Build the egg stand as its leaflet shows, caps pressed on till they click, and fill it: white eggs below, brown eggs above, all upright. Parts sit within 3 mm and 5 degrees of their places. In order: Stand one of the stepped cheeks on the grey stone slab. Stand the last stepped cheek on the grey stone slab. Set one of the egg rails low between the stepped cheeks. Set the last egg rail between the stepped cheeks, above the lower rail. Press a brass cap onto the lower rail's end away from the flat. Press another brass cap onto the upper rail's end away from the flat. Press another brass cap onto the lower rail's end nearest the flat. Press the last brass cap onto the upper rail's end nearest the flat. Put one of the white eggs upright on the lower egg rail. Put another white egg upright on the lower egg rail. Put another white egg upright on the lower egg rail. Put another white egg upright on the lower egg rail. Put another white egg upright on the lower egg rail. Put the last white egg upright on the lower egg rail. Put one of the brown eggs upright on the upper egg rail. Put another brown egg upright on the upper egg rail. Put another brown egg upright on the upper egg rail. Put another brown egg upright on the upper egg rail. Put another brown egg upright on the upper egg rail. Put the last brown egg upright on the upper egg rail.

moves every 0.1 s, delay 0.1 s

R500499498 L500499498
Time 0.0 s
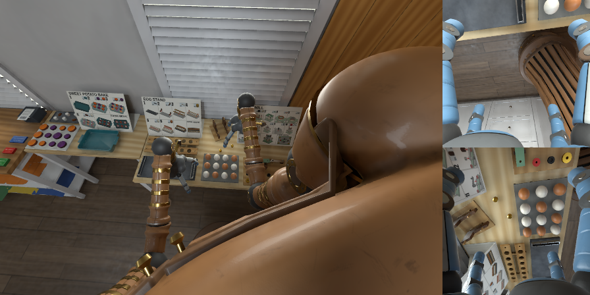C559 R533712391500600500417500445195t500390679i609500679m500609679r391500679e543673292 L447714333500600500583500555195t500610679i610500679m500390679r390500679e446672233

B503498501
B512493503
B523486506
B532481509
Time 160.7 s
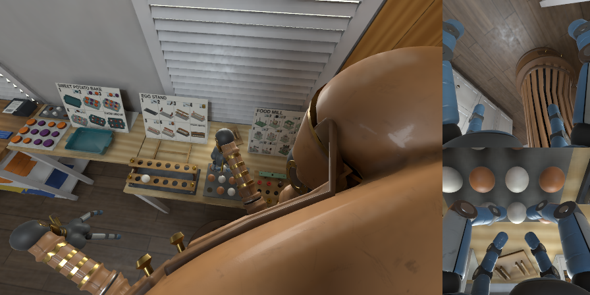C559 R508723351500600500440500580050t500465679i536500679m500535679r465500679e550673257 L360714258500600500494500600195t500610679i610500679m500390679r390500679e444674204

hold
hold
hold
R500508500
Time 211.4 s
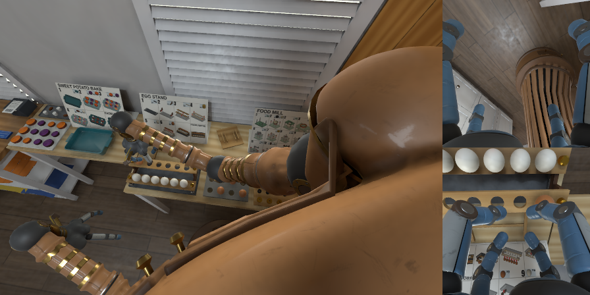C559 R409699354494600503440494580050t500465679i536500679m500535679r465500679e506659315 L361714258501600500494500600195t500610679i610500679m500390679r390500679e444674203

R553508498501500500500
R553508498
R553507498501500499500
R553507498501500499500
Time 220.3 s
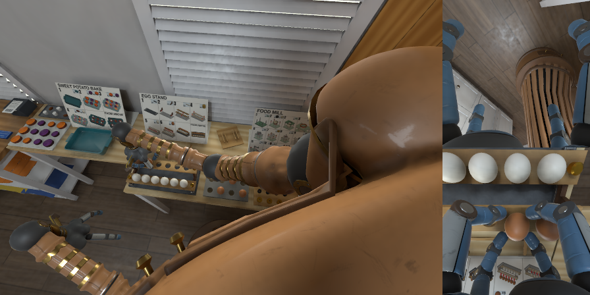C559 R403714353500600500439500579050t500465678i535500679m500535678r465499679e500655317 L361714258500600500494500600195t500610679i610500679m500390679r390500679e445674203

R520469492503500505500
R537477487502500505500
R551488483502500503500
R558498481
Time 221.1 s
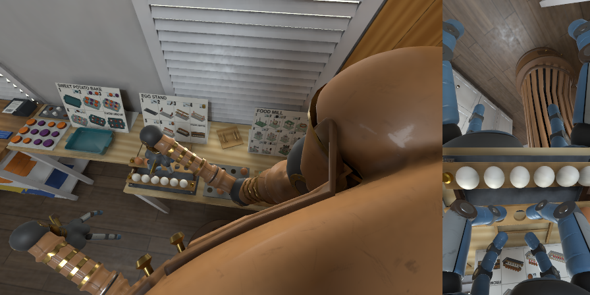C559 R435703342490599505440490579050t500465678i535500679m500535678r465499679e528671294 L361714258501600500494500600195t500610679i610500679m500390679r390500679e444674204

R558513480500500498500
R557514480500500497500
R556514481
R556513481499500497500
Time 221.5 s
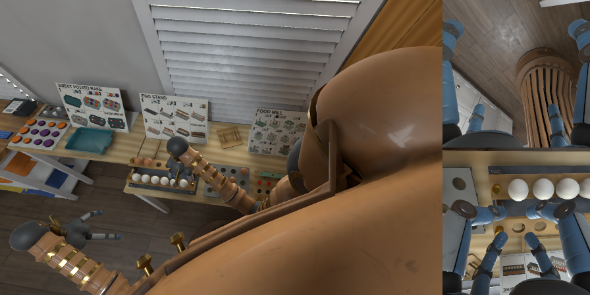C559 R460708333491599505440490579050t500465678i535500679m500535678r465499679e544674271 L361714258501600500494500600195t500610679i610500679m500390679r390500679e444674204

R557512481499500496500
R557514481499500496500
R555517483499500497500e524486454
R549519484499500497500
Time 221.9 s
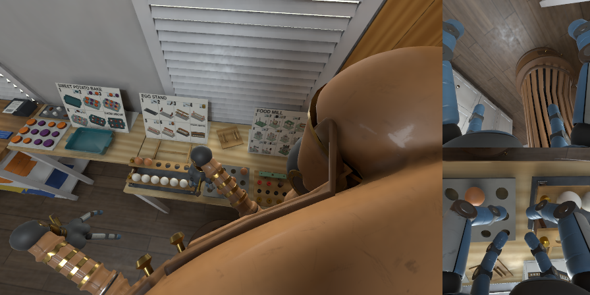C559 R484714325494600504440494579050t500465678i535500679m500535678r465499679e558671250 L361714259501600500494500600195t500610679i610500679m500390679r390500679e444674204

R541520485498501497500
R528520490498501497500
R515518495498500497500
R507511498
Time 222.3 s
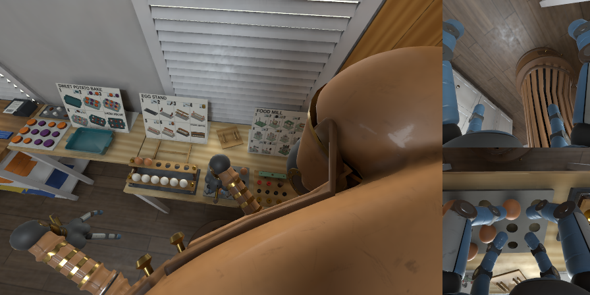C559 R501722319498600501440498580050t500465678i535500679m500535678r465499679e565666236 L360714259500600500494500600195t500610679i610500679m500390679r390500679e443674205

hold
hold
hold
hold
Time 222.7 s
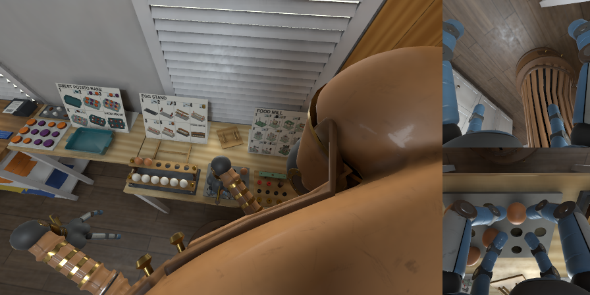C559 R503725318499600500440500580050t500465678i535500679m500535678r465499679e565665235 L360714259500600500494500600195t500610679i610500679m500390679r390500679e444674204

hold
R500501500
hold
hold
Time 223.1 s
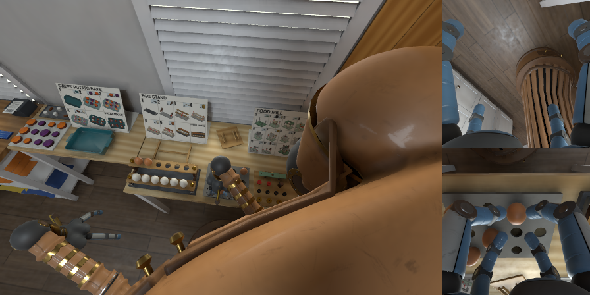C559 R503726319500600500440500580050t500465678i535500679m500535678r465499679e565665236 L360714259500600500494500600195t500610679i610500679m500390679r390500679e444674204

hold
R500507499
R500514499
R501518499
R502517499
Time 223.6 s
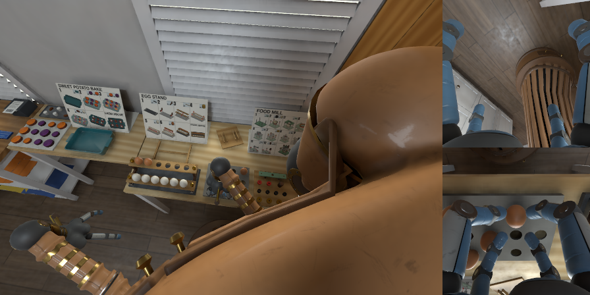C559 R503729318500600500440500580050t500465678i535500679m500535678r465499679e565665236 L360714259500600500494500600195t500610679i610500679m500390679r390500679e444674204

R502514499
R501511499
R501506499
hold
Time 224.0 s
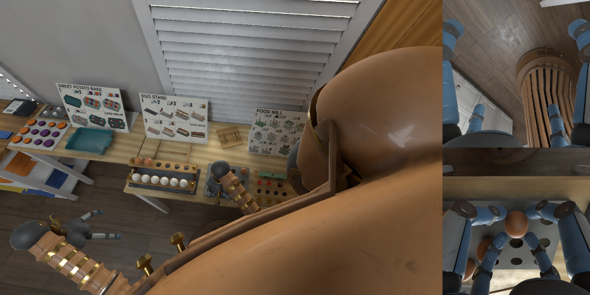C559 R503735318500600500440500580050t500465678i535500679m500535678r465499679e565665235 L360714259500600500494500600195t500610679i610500679m500390679r390500679e444674204

hold
Rt500502500i498500500m500499500r502501500
Rt500508500i492500500m500493500r508501500
Rt500511500i489500500m500489500r512500500
Rt500510500i489500500m500489500r507500500
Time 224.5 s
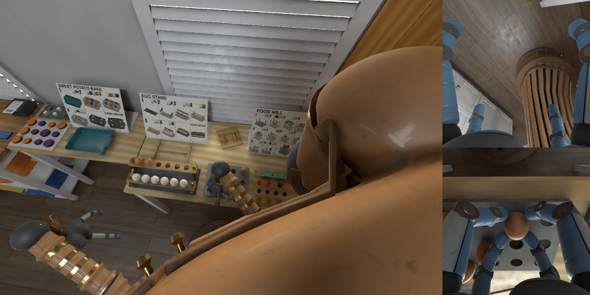C559 R503736318499600500440500580042t500470679i531500679m500532679r469500679e565665235 L360714259500600500494500600195t500610679i610500679m500390679r390500679e444674204

Rt500501500i499500500m500499500r502500499
Rt500503498i495500497m500495497r506500497
Rt500506496i491500494m500491494r511500494
Ri491500495m500491495r510500495
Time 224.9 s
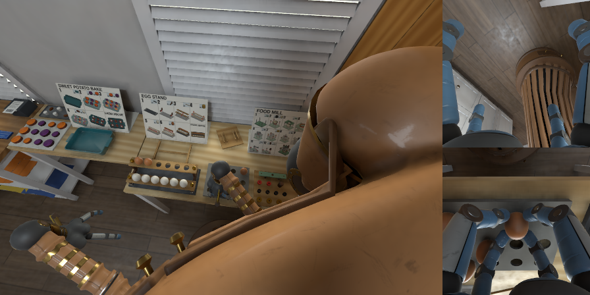C559 R503736318499600500440500580038t500472679i529500679m500530679r471500680e565665235 L360714259500600500494500600195t500610679i610500679m500390679r390500679e444674204

R501498500i492500496m500492496
R500488500
R498476500501500500500
R489466504501500501500
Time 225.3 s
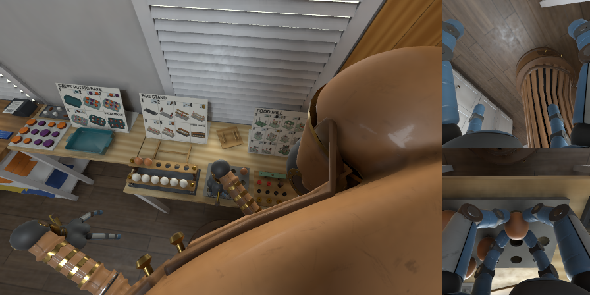C559 R502732318499600500440499580037t500472679i528500679m500529678r472500679e565665235 L360714259500600500494500600195t500610679i610500679m500390679r390500679e443674204

R477462508501500502500
R465466513t500506497i490501496m500490496r511500495
R456474516501500501500t500507496i489501495m500489495r512500494
R451481518501500502500t500508496r513500494
